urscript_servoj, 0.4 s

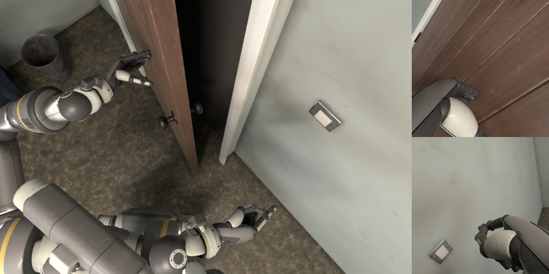R joints 65 139 16 135 -77 107 -22, 268 -373 1421, 84 -31 -45, -40 -91 -12, 0, tips 28 66 79, 24 89 104, 4 34 53, -9 31 50, -18 32 46. L joints 106 25 -61 111 -130 61 -36, 587 -110 1350, 18 -98 -13, -95 -20 22, 81, tips 13 10 103, 18 -89 104, 3 -89 105, -11 -90 102, -24 -88 86. Torso joints 231. Camera 219 -284 2088, 26 2 -97, 7 -100 0
servoj([1.1419, 2.4309, 0.2829, 2.3594, -1.3447, 1.8677, -0.3789]) # right
rq_move(255) # right
set_thumb([0.028, 0.066, 0.079]) # right
set_index([0.024, 0.089, 0.104]) # right
set_middle([0.004, 0.034, 0.053]) # right
set_ring([-0.009, 0.031, 0.050]) # right
set_little([-0.018, 0.032, 0.046]) # right
servoj([1.8455, 0.4392, -1.0619, 1.9338, -2.2774, 1.0679, -0.6274]) # left
rq_move(0) # left
set_thumb([0.013, 0.010, 0.103]) # left
set_index([0.018, -0.089, 0.104]) # left
set_middle([0.003, -0.089, 0.105]) # left
set_ring([-0.011, -0.090, 0.102]) # left
set_little([-0.024, -0.088, 0.086]) # left
set_torso([0.231])

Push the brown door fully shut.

servoj([1.1431, 2.4300, 0.2822, 2.3590, -1.3452, 1.8679, -0.3798]) # right
set_thumb([0.028, 0.065, 0.080]) # right
set_index([0.024, 0.093, 0.102]) # right
servoj([1.8478, 0.2303, -1.1210, 1.6709, -2.4076, 0.9633, -0.6646]) # left
set_middle([0.003, -0.090, 0.105]) # left
